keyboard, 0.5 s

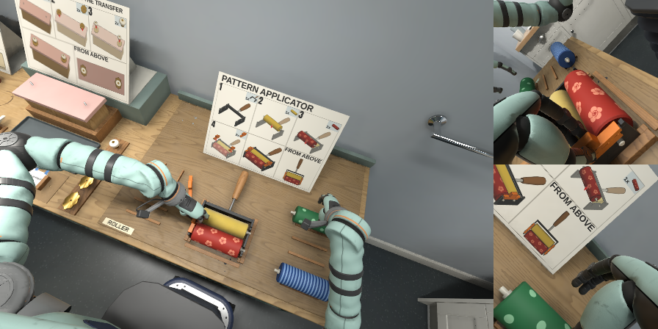R 290 667 215, 0 100 0, 34 0 94, 62, tips 13 2 105, 18 77 106, 4 77 105. L -77 709 199, 3 100 -1, -95 3 32, 7, tips 13 -27 104, 18 -46 106, 3 -47 105. Base. Camera 793, 9 87 48, 99 -11 0

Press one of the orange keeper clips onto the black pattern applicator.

R> x1 L> d1 f1 z3 thumb -2 13 4 index 1 -9 3 middle 0 -5 2
